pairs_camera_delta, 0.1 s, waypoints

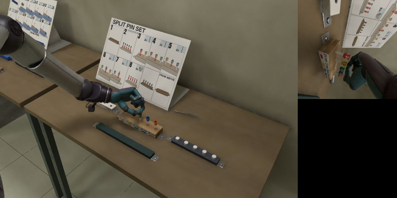R -23 51 1007, 74 64 -20, 59 -49 64, 0, tips 18 40 106, 20 51 108, 7 45 66, -10 42 59, -22 40 53. Base. Camera 725, 0 -79 -61

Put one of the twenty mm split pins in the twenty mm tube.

position x=+0 y=+0 z=+0 rotation rx=+0.0 ry=-0.1 rz=+0.0 grip=+8 thumb thumb_x=+0 thumb_y=-9 thumb_z=+0 index index_x=-2 index_y=+13 index_z=+0 middle middle_x=+0 middle_y=-1 middle_z=+5 ring ring_x=+0 ring_y=-2 ring_z=+3 little little_x=+1 little_y=-2 little_z=+2 | base forward=+0 left=+0 turn_left=+0.0
